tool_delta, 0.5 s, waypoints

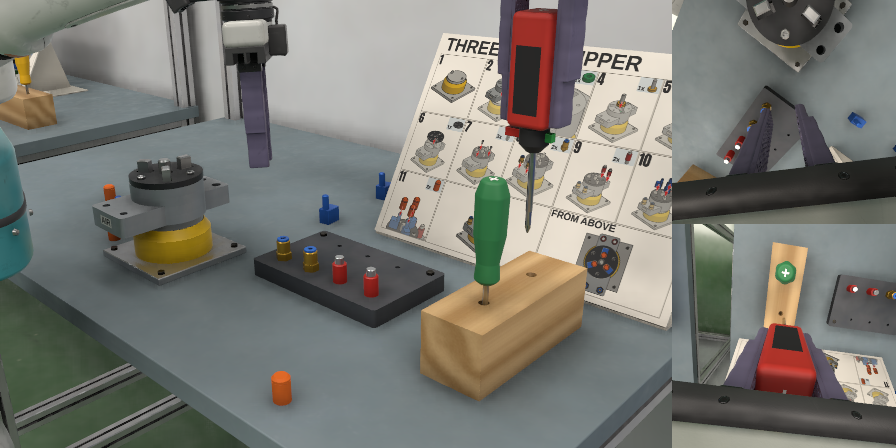R 187 170 715, 0 100 0, -70 0 71, 42. L -103 268 925, 3 100 -8, 0 8 100, 31. Base. Camera 414, -1 37 93, 100 3 0

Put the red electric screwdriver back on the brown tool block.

R498491530500500500490 L476457551493503523500 B500500500
